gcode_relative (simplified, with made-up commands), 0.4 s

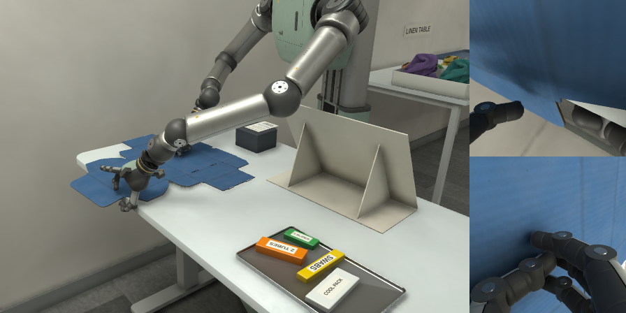R 520 -76 771, 62 25 -75, 69 28 67, 0, tips 0 -1 142, 23 -5 142, 0 10 149, -23 -5 143. L 755 184 752, 52 -39 -76, -15 83 -54, 40, tips 0 30 129, 23 -99 132, 0 -28 130, -23 -101 131. Base. Camera 822 1363 1361, -32 -87 -38, -94 34 2

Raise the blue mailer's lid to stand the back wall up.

T1 G91 G1 X2.8 Y4.5 Z-6.2 A0.0 B0.0 C0.0 S0.3
T1 M100 (thumb) 0.0 2.2 -1.9
T1 M100 (index) 0.0 -4.2 -1.0
T1 M100 (middle) 0.0 -3.7 -0.8
T1 M100 (ring) 0.0 -3.4 -1.1
T2 G91 G1 X0.7 Y-1.0 Z-9.3 A0.0 B0.0 C0.0 S41.0
